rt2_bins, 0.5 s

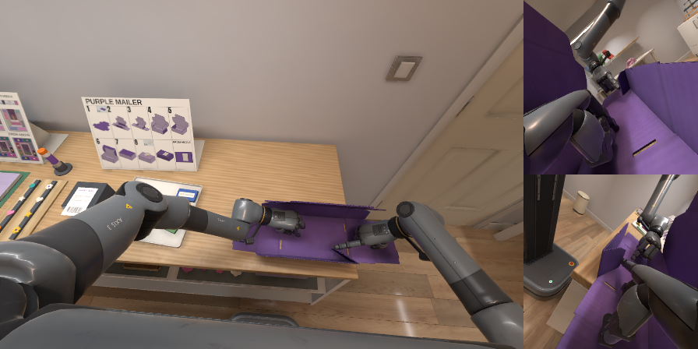R 400 -323 841, 0 -5 -100, 1 100 -5, 61, tips 17 19 108, 34 149 88, 6 44 75, -13 40 66. L 437 -97 833, 1 -48 -88, -2 88 -48, 0, tips 23 -44 81, 24 -50 125, 6 -44 75, -13 -40 67. Base. Camera 122 6 1604, 59 5 -81, 8 -100 0

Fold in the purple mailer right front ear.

0 125 127 123 128 128 128 96 128 128 128 128 128 128 128 128 128 128 128 128 128 128 128 128 128 128 255 128 128 128 128 128 128 128 128 128 128 128 128 128 128 128
